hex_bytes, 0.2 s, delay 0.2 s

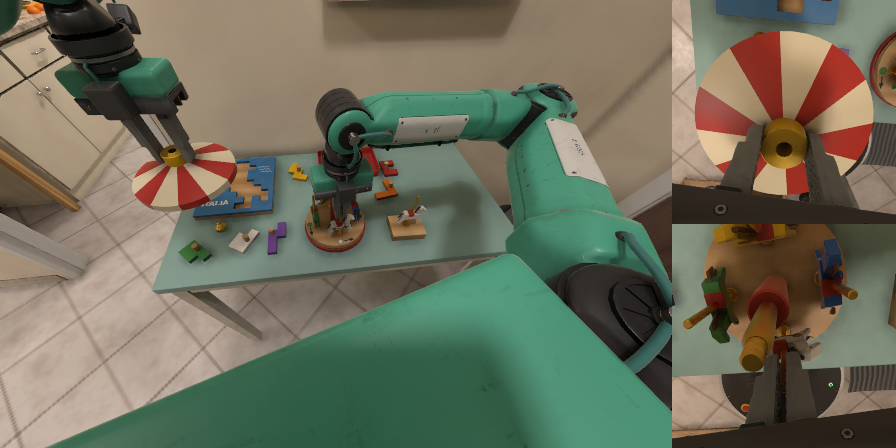R 10 386 319, 0 100 0, 97 0 23, 5. L -259 220 303, 0 100 0, 100 0 3, 34. Camera 517, 0 81 59, 100 0 0

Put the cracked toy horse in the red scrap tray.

8018027D7800800800FFF800800800800800800C6F
